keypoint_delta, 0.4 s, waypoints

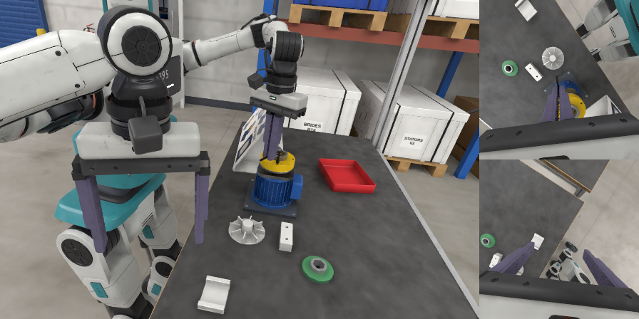R -102 297 301, 0 100 0, -98 0 -21, 122. L 104 326 644, -1 100 0, -77 0 64, 4. Base. Camera 526, 4 48 88, 100 -8 0

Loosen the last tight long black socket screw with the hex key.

R500500500 L494477507507500499496500500
